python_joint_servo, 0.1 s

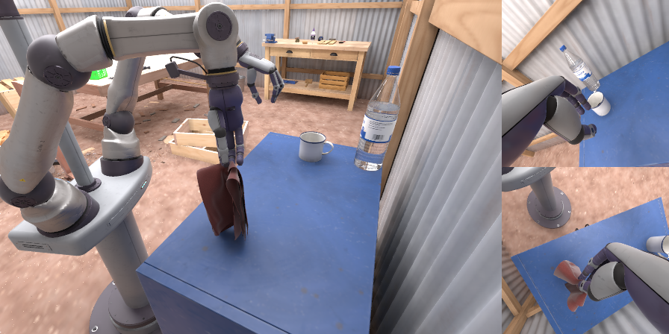R joints -25 37 61 -27 89 -75, 549 -220 190, 19 -69 -70, -7 70 -71, 0, tips 18 49 134, 23 63 139, 6 60 137, -12 55 134. L joints -21 20 95 -50 32 42, 608 158 204, 17 -2 -98, -98 11 -17, 31, tips 17 -28 137, 25 -75 138, 5 -75 138, -14 -75 134. Camera 658 -655 463, -11 83 -54, 99 12 -2
right.servo_j([-0.437, 0.643, 1.056, -0.478, 1.550, -1.301])
right.gripper.move(0.000)
right.move_thumb(0.018, 0.049, 0.134)
right.move_index(0.023, 0.063, 0.139)
right.move_middle(0.006, 0.060, 0.137)
right.move_ring(-0.012, 0.055, 0.134)
left.servo_j([-0.372, 0.353, 1.663, -0.880, 0.556, 0.738])
left.gripper.move(0.031)
left.move_thumb(0.017, -0.028, 0.137)
left.move_index(0.025, -0.075, 0.138)
left.move_middle(0.005, -0.075, 0.138)
left.move_ring(-0.014, -0.075, 0.134)

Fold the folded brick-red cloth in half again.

right.servo_j([-0.436, 0.662, 1.099, -0.480, 1.501, -1.240])
right.move_thumb(0.021, 0.074, 0.122)
right.move_index(0.021, 0.042, 0.129)
right.move_middle(0.005, 0.050, 0.133)
left.servo_j([-0.349, 0.343, 1.660, -0.852, 0.551, 0.694])
left.gripper.move(0.030)
left.move_thumb(0.017, -0.028, 0.136)
left.move_index(0.025, -0.076, 0.138)
left.move_middle(0.005, -0.075, 0.137)
